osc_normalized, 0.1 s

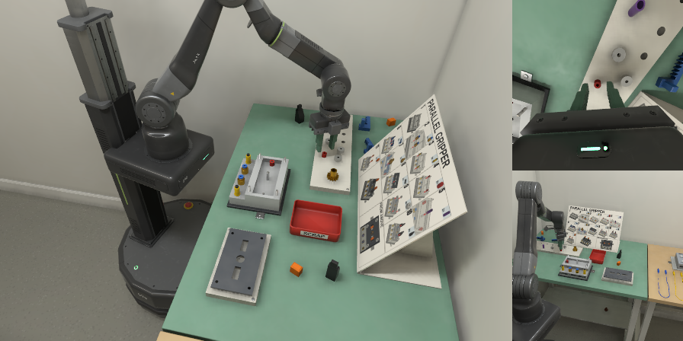R 570 153 55, 0 0 -100, 72 70 0, 34. Base. Camera 773 -735 774, -33 65 -68, 89 45 -1

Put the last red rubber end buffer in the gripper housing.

[-0.003, -0.003, -0.039, 0.000, 0.000, 0.000, 0.39, 0.000, 0.000, 0.000]
